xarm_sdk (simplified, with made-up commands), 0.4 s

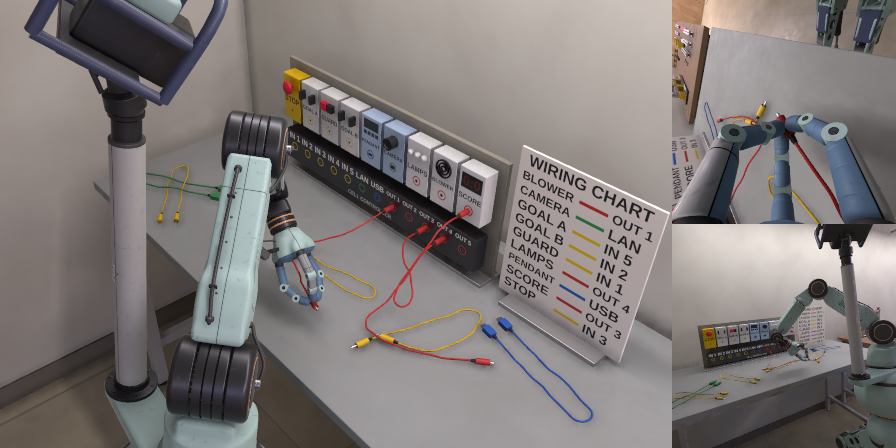R 284 244 70, -5 -75 -66, 5 66 -75, 5, tips 0 -8 143, 12 4 145, -11 3 144. Base. Camera -272 -687 1044, 45 67 -59, 83 -56 -1
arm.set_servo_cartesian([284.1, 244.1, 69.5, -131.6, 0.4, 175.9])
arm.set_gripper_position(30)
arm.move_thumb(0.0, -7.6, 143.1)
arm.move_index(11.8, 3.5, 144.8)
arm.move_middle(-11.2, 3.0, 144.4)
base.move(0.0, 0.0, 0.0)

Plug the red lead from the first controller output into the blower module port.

arm.set_servo_cartesian([306.3, 245.0, 98.3, -135.2, 3.6, 190.9])
arm.set_gripper_position(0)
arm.move_thumb(0.0, -7.9, 142.6)
arm.move_index(2.0, 2.7, 141.0)
arm.move_middle(-2.2, 3.1, 141.5)
